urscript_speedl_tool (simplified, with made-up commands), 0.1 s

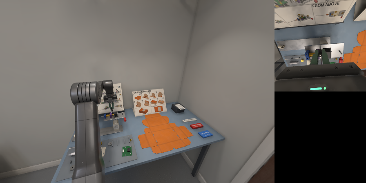R -235 474 714, 0 100 0, 97 0 25, 11. Camera 707, 0 40 92, 100 0 0

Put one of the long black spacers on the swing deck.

speedl(in_tool([0.002, 0.000, 0.071, 0.00, 0.00, 0.00]), a=5)
rq_move(254)
